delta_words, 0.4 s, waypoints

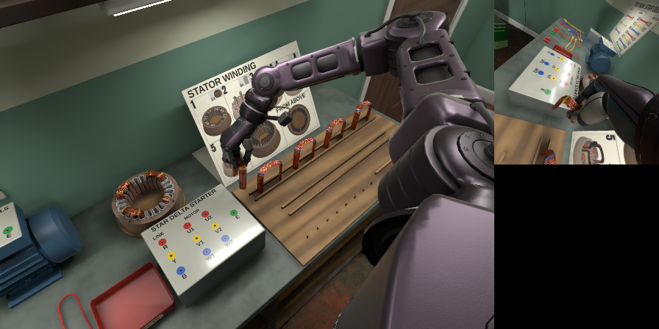R -38 498 450, 7 99 -13, -92 1 -40, 0, tips 13 29 104, 14 45 105, 5 37 58, -8 34 51, -18 34 46. Base. Camera 674, -3 74 67, 100 4 0

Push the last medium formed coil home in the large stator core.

R left 129 up 3 near 8 cw 27 tipleft 1t500503499i500497499m500500501r500500500l500500500 B500500500
